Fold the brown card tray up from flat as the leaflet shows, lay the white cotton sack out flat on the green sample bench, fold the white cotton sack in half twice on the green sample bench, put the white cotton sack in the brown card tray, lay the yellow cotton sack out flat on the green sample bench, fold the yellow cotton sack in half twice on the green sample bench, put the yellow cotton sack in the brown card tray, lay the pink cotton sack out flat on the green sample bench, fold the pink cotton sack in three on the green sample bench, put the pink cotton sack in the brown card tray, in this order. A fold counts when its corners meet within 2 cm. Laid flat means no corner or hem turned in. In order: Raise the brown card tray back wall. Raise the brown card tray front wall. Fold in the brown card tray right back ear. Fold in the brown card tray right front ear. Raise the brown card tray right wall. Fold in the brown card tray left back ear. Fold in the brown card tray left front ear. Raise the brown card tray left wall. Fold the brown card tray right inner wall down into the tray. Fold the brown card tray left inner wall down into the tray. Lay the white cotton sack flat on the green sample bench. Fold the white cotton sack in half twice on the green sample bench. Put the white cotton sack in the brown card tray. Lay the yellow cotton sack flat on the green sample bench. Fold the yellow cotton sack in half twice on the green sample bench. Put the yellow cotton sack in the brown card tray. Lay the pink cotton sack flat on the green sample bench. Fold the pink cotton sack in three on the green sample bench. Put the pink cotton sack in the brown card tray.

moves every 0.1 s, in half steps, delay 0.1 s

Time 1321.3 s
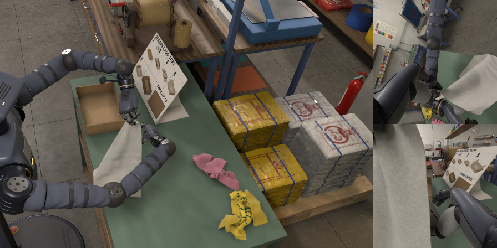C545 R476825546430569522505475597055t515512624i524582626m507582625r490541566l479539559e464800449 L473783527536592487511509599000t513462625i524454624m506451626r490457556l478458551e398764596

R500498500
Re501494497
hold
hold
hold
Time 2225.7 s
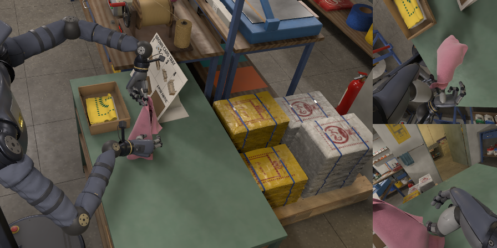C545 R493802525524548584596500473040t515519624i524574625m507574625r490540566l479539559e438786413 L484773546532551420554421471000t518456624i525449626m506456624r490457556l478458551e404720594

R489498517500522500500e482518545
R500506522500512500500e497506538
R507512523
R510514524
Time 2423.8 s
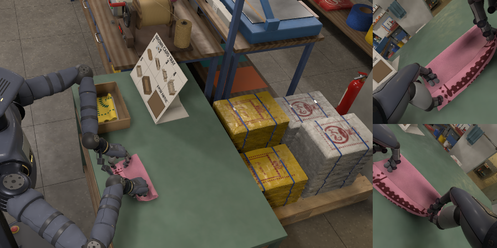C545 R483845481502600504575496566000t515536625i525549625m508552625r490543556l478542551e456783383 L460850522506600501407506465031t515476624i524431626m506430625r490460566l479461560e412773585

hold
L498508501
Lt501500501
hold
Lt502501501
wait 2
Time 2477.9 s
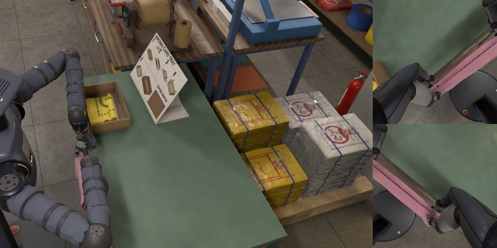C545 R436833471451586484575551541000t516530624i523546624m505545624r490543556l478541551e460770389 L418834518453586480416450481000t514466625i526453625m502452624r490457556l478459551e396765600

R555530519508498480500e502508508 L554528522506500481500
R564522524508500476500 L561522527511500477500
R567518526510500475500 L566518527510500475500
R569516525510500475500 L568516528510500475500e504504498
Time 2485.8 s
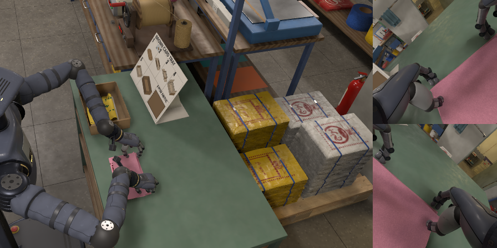C545 R491849491504600504587494549035t515522624i524572625m506572625r490540566l479539560e464780399 L473850538507600500403507478035t515478624i523428626m506428625r490460567l478461560e402775596

R494500496t500503500i500496500m500496500 L492500497t500497500i500506500m500504500
R492500497t500504500i500496500m500496500 L491500496t500496500i500506500m500504500
R492500497t500504500i500496500m500496500 L491500496i500506500m500504500
R492500497t500504500i500496500m500496500 L494500496t500496500i500506500m500504500
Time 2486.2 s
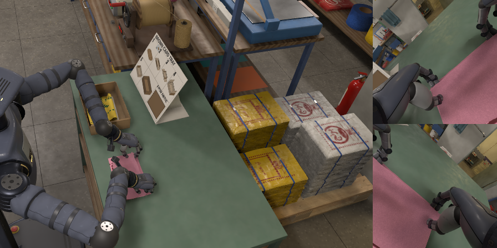C545 R489849491504600504587494549025t515527624i524567625m506566625r490540566l479539560e463780398 L471850537507600500403507478023t515473624i523437626m506434625r490460567l478461560e402776596

R492500497t500504500i500496500m500496500 L494500496t500496500i500506500m500504500
R492500497t500504500i500496500m500496500 L492500497t500496500i500506499m500505500
R494500496t500504500i500496500m500496500 L492500497t500496500i500506499m500505500
R495500498t500504500i500495500m500496500 L495500498t500496500i500506500m500505500
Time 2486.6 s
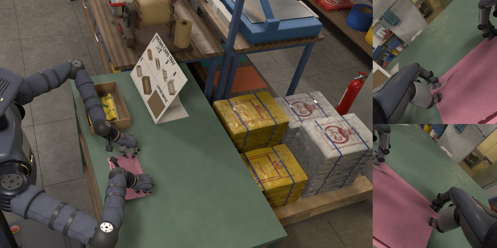C545 R488849490504600504587494549015t515531624i524562625m506561625r490540566l479539560e463781397 L470850537507600500403507477012t515469624i524444625m506440625r490460567l478461560e401776596

R496500497t500504500i500495500m500495500 L496500497t500496500m500505500
R497500499t500504500i500495500m500495500 L497500499t500496500i500505500m500505500
Rt500504500i500495500m500495500 Lt500495500i500506499m500505500
Rt500504500i500495500m500495500 Lt500495500m500505500
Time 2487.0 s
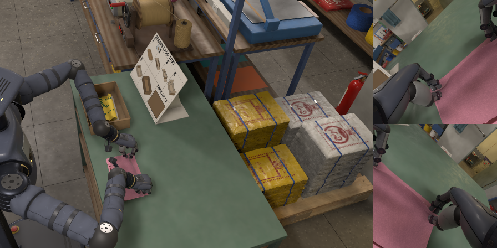C545 R487849490504600504587494549004t516536624i524556625m506555625r490540566l479539560e463781397 L469850537507600500403507478003t515465625i524449626m506446625r490460567l478461560e401776596

Rt499504500i500495500m500495500 Lt500494500m500505500
Rt499505500i500494499m500495500 Lm500506499
Rt500506500i500494499m500494500 Lt500493498i499504499m499503499r500500499l501500499
Ri499497499m500498499 Lt501487496i498506498m499505497r500500497l501500498
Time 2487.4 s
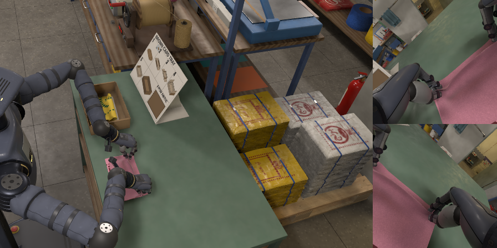C545 R487849490504600504587494549000t515537626i525551626m507552627r490540566l479539560e463781397 L469849537507600500403507478000t515464626i525451625m507449626r490460567l478461560e401776596

R500500500t500510497i498495498m499495497r500500499 Lt501484494i497507497m499507496l501500497
Rt501515495i497493498m499492496r500500497l500500497 Lt501484495r500500497
Rt501518494i497491497m499490495l501500497 Lt501482494i497507497m499508496r500500497l501500497
Rt502525490i496487495m498487493r500500497 L500500500t503475491i496510496m499510495r500500497
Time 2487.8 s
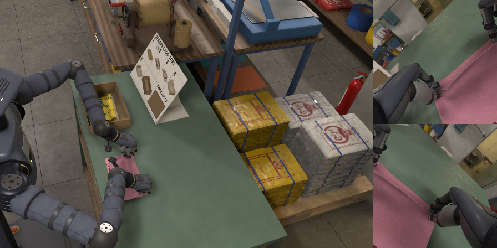C545 R487849490504600504587494549000t515538626i524551626m507552627r490540564l479539558e463781397 L469849537507600500403507477000t515464625i524452625m507450626r490460563l479461557e401776596

R500498500t502528488i496487494m498486492r500500497l501501498 L500498500t503472489i496511495m498511493r500500497l500500498
R499490498t503528488r500500497l500500498 L500488500r500500497l500500498
R499480498r500500497l500500498 L498478501l500500498
R499468498r500500497l500500498 L498468501r500499497l500499498e497478504
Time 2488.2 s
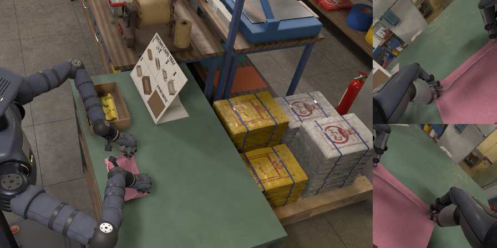C545 R487848490504600504587495549000t516539625i525550626m503548625r490540561l479540555e463780397 L469849536507600500403507477000t515463625i525452625m508450626r490460560l479461555e401775596

R497462499l500501498 L497464499l500499498e499472503
R497474499r500501498l500501498 L497474499
Rr500501498l500501498 Lr499499499l500499499
Ll500499499
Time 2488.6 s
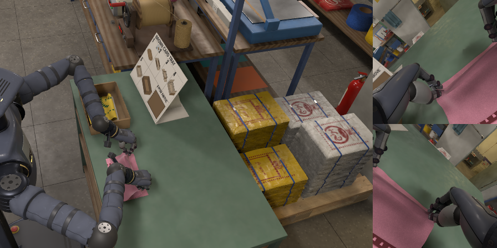C545 R487842490504600504587494549000t516539625i525551626m504549625r490540558l479541553e463777396 L469842536507600500403507477000t515463625i526452625m508450626r490459557l479460552e401771597

Rr499501499l500501499 Lr500499499
R500500500 Lr500498499l500499499
R500498500r500501499
R497490499r500502499e501488502 L497492499
R494482496499500503500 L494480496499500503500
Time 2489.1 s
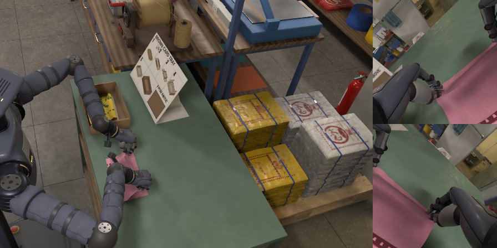C545 R487842490504600504587494549000t516539625i525551626m504549625r490541557l478542551e463777396 L469842536507600500403507477000t515463625i526452625m508450626r490457556l478458551e401771597

R488470495497500504500 L489468497499500507500
R486460494496500506500 L486460494497500508500
R486456494496500506500 L484456495497500508500
R484458495496500506500 L484460495497500508500
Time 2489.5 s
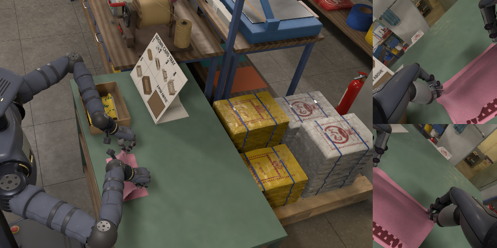C545 R485836489501600503587498549000t516540625i525551626m504549625r490543556l478542551e463773395 L467836535503600499403503477000t515462625i526452625m508450626r490457556l478458551e400767597

R484462495496500506500 L483462493499500507500
R483464493 L483464493498500505500
R483464493497500504500 L483464493498500505500e494472501
R483466493498500505500 L483466493498500505500
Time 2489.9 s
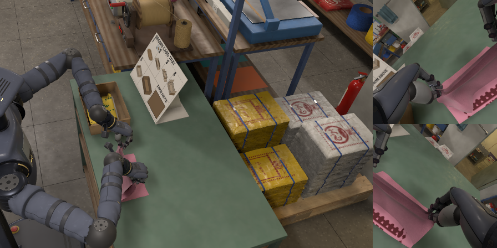C545 R481827487497600501587502549000t516540625i525551626m504549625r490543556l478542551e462769394 L463827534498600498403498477000t515462625i526452625m508450626r490457556l478458551e398762598

R487472496e496476497 L486472494
R491480496499500503500e497480499 L489480497499500503500
R495488498e499494498 L495488498
R497496499498500501500
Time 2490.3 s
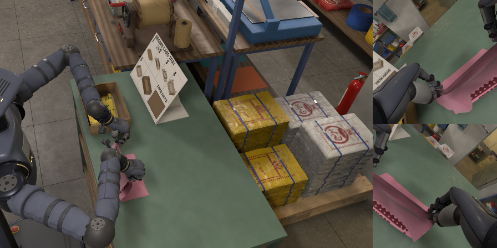C545 R478821486495600500587505549000t516540625i525551626m504549625r490543556l478542551e462764393 L460821533496600497403495477000t515462625i526452625m508450626r490457556l478458551e397758598

hold
hold
hold
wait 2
R499492498 L498492501
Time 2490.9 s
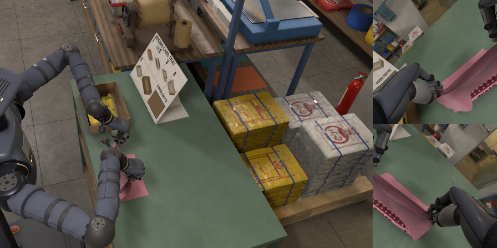C545 R477821486494600499587505549000t516540625i525551626m504549625r490543556l478542551e462764393 L459821533495600497403495477000t515462625i526452625m508450626r490457556l478458551e397757598

R496486497 L496486500
R500486500 L501486502
R508492503501500497500 L506492504501500497500
R522506507 L520506508
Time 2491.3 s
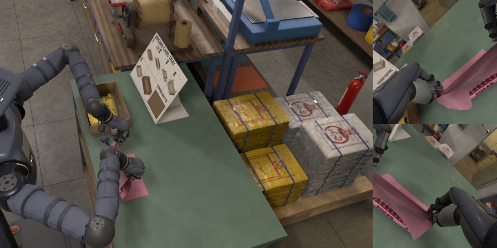C545 R477818486494600499587505549000t516540625i525551626m504549625r490543556l478542551e461764393 L459819533495600497403495477000t515462625i526452625m508450626r490457556l478458551e397756598

R530520510503500496500 L529520512501500497500
R533528512502500495500 L532528515502500495500
R533528512502500495500 L531530513502500495500
R528532511 L529530512
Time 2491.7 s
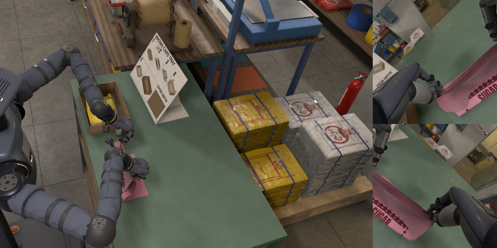C545 R483822488497600501587502549000t516540625i525551626m504549625r490543556l478542551e462766394 L465822535498600498403498477000t515462625i526452625m508450626r490457556l478458551e398759598

R524534508501500497500 L523534511501500497500
R522538509e505512511 L522538509e509518495
R522538507 L521540510e512518492
R519540506 L518538509e510518493
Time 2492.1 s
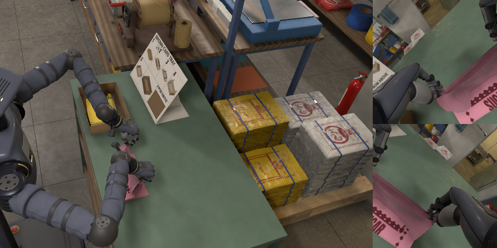C545 R489829490499600501587500549000t516540625i525551626m504549625r490543556l478542551e464769397 L471829537500600498403499477000t515462625i526452625m508450626r490457556l478458551e400763597

R516540505 L515540508
R512542505501500497500 L512542505501500497500
R508542503 L508542503
R504540500501500497500 L504540503501500497500
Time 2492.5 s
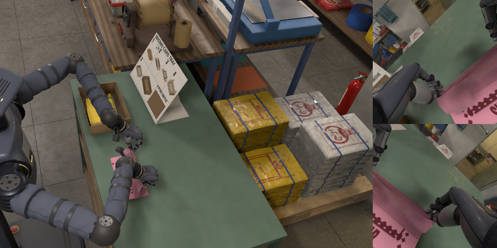C545 R492838492500600501587500549000t516540625i525551626m504549625r490543556l478542551e464774399 L474838539500600499403500477000t515462625i526452625m508450626r490457556l478458551e402768596

R503532501503500496500 L501534502503500496500
R500524500503500496500 L498526501
R499516498501500497500 L497516499501500497500
R499508498 L500506500
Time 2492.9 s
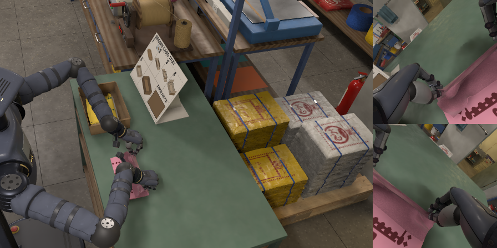C545 R493845492501600502587498549000t516540625i525551626m504549625r490543556l478542551e464778400 L475845539502600500403502477000t515462625i526452625m508450626r490457556l478458551e403773595

hold
hold
hold
R499490498499500503500 L497490499499500503500
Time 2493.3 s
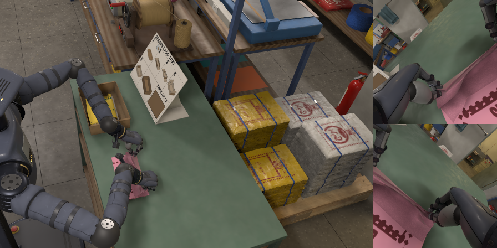C545 R493846492502600502587497549000t516540625i525551626m504549625r490543556l478542551e464779400 L475847539503600500403503477000t515462625i526452625m508450626r490457556l478458551e403774595

R496478497498500505500e502478499 L493476499496500506500e496480502
R494462496497500508500e500482500 L493460499496500509500e496466505
R488450495495500512500e501466497 L490452498497502511500e496462502
R485448492495500512500e501462497 L485450497497500511500
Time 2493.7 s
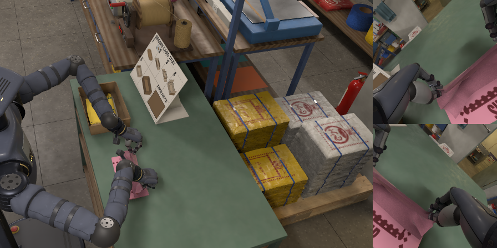C545 R492840491497600501587502549000t516540625i525551626m504549625r490543556l478542551e464776399 L474841539498600498403498477000t515462625i526452625m508450626r490457556l478458551e402770596

R482450491496500509500e498468492 L479452495496500509500e496480500
R478454489e496472488 L476452492498500505500e489472505
R473456487497500504500 L472456489498500505500
R471456488 L469456489
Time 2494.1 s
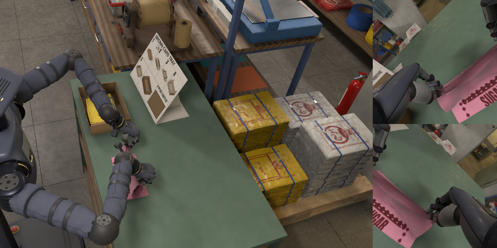C545 R487830489492600499587508548000t516540625i525551626m504549625r490543556l478542551e464769398 L469830537493600496403492477000t515462625i526452625m508450626r490457556l478458551e400763597

R471456488499500503500 L469458489
R469462487 L467462488
R466466486500500500500 L467468488
R463472485501500497500 L464472487502500499500
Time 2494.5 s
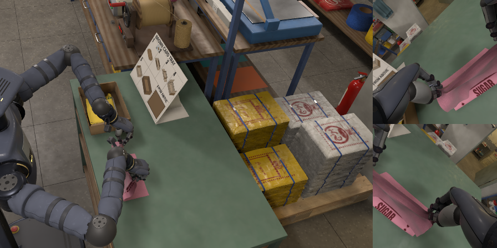C545 R480821487490600498587509548000t516540625i525551626m504549625r490543556l478542551e462765395 L462822534492600495403491477000t515462625i526452625m508450626r490457556l478458551e398758598

R462478483502500495500 L461478486503500496500
R462480483502500495500 L461480484502502495500
R463482485502500495500 L463482485502502495500e492486502
R471490488 L469492489e496486500
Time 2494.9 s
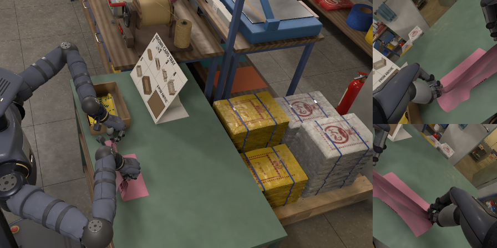C545 R472816483494600500587505548000t516540625i525551626m504549625r490543556l478542551e460763391 L454817531495600496403494477000t515462625i526452625m508450626r490457556l478458551e396756599

R480502492498500501500 L478502493
R496512497498500505500 L496512500498500505500
R509520504497500508500 L510520506496500509500
R522518509495500512500 L522518509495500512500
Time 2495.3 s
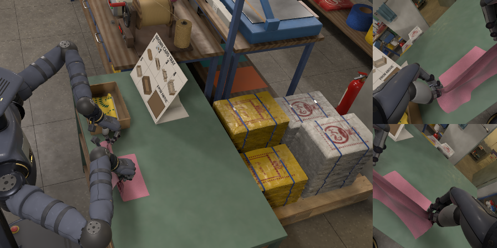C545 R469817482493600499587507548000t516540625i525551626m504549625r490543556l478542551e460763390 L451817530494600496403493477000t515462625i526452625m508450626r490457556l478458551e395754599

R531514511495498512500e507496519 L531514513496500513500
R536512513495500512500 L534512514495500512500
R536510513497500511500 L533510512495500512500
R528510511497500511500 L528508511496502509500
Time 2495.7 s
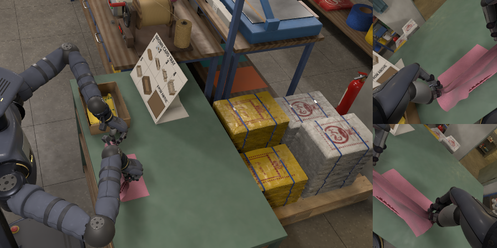C545 R475820485484599495586516548000t516540625i525551626m504549625r490543556l478542551e462763393 L457820532485599492404484477000t515462625i526452625m508450626r490457556l478458551e397757599

R521508505497500508500 L521506510496502506500
R511504503 L510504506499500503500
hold
L500500500
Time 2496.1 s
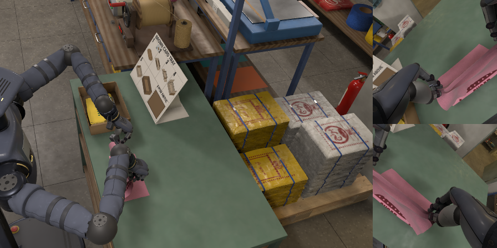C545 R478821486480598494585521548000t516540625i525551626m504549625r490543556l478542551e463763396 L460822534481598491405479478000t515462625i526452625m508450626r490457556l478458551e398758598

hold
hold
hold
hold
hold
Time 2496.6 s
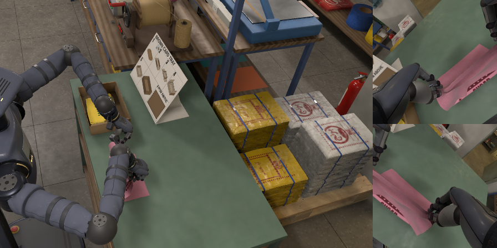C545 R478821486480598494585521548000t516540625i525551626m504549625r490543556l478542551e463764396 L460822534481598491405479478000t515462625i526452625m508450626r490457556l478458551e398758598

hold
hold
hold
R507506501499500503500 L506506504499500503500
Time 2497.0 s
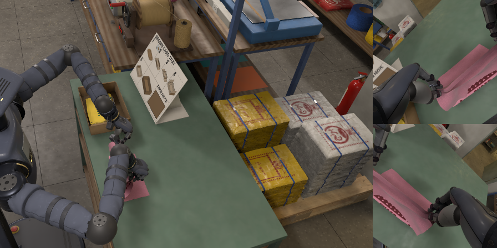C545 R478821486480598494585521548000t516540625i525551626m504549625r490543556l478542551e463764396 L460821534481598491405479478000t515462625i526452625m508450626r490457556l478458551e398758598

R513512504497500504500 L512512505498500505500
R520518508496500506500 L520518508497500508500
R525522510497500508500 L526522511496500509500
R528524511497500508500 L526524511496500509500
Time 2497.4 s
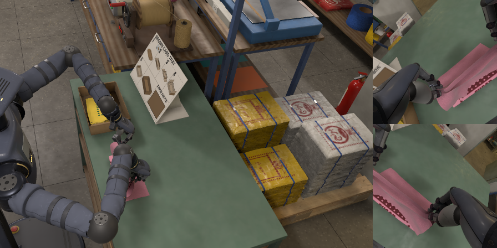C545 R480823487477597492585524547000t516540625i525551626m504549625r490543556l478542551e464764398 L462824534478597490406476478000t515462625i526452625m508450626r490457556l478458551e399759597

R527526509497500508500 L526524511497502508500e512508492
R524524508496500506500 L522524509498502505500
R519524506 L517524507
R515526503 L513526507
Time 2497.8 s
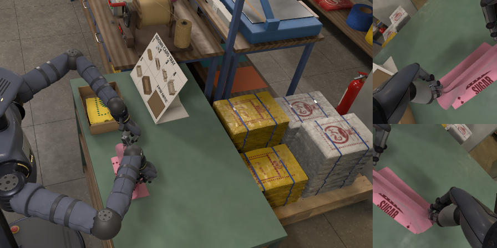C545 R485828489471595491583529547000t516540625i525551626m504549625r490543556l478542551e465767402 L467828536472595488407470479000t515462625i526452625m508450626r490457556l478458551e402762595

R513526504 L513526507
R513526504501500497500e502506504 L513524507499500498500
R513524503 L512524505
R510520502 L509520504501500497500
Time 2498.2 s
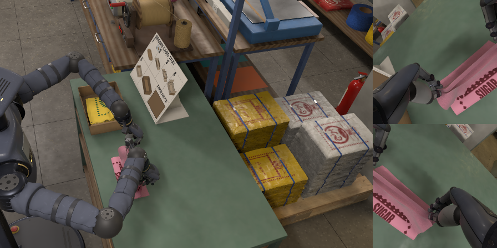C545 R488834490471595490583530547000t516540625i525551626m504549625r490543556l478542551e466769404 L470834538472595488407470479000t515462625i526452625m508450626r490457556l478458551e403765594

R507516501 L506514504
L504508503
hold
hold
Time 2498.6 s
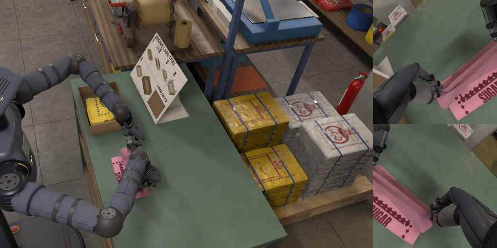C545 R490837490472595490583530547000t516540625i525551626m504549625r490543556l478542551e466770405 L472837538473595488407471479000t515462625i526452625m508450626r490457556l478458551e404766594

hold
R494480496503500496500 L492478497501500497500
R483454493504500491500 L484452495504500494500
R472424489504500487500 L472424489505500488500
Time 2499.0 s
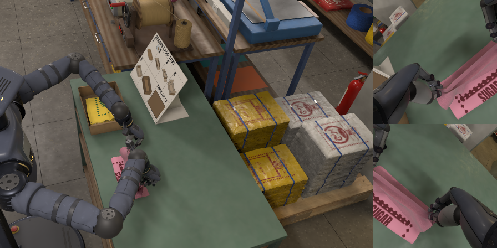C545 R489834490473596492584527547000t516540625i525551626m504549625r490543556l478542551e466770404 L471834538474596488406472478000t515462625i526452625m508450626r490457556l478458551e404765594

R464402487504500487500e486454469 L463404485506500486500e473446514
R463394485503500489500e485448470 L463394485505500488500e473440509
R463394485504500494500e484450477 L463394485504502494500e474444506
R464394487 L466396486e477448503
